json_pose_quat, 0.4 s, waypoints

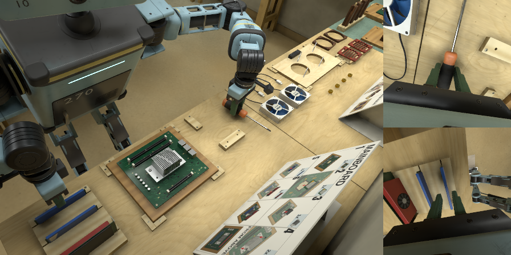R 358 -245 78, 0 0 -100, -100 -2 0, 24. L 394 390 29, 0 0 -100, 14 -99 0, 32. Base. Camera 779 -249 721, -45 49 -75, 66 74 8
{"right": {"position": [0.358, -0.245, 0.078], "rotation": [0.002, 0.713, -0.702, 0.000], "gripper": 0.024}, "left": {"position": [0.394, 0.390, 0.029], "rotation": [0.001, -0.998, -0.069, 0.000], "gripper": 0.032}, "base": [0.000, 0.000, 0.000]}

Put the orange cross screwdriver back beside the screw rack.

{"right": {"rotation": [0.002, 0.713, -0.701, 0.000]}, "left": {"position": [0.393, 0.390, 0.015], "rotation": [0.000, -0.998, -0.070, -0.001], "gripper": 0.000}}
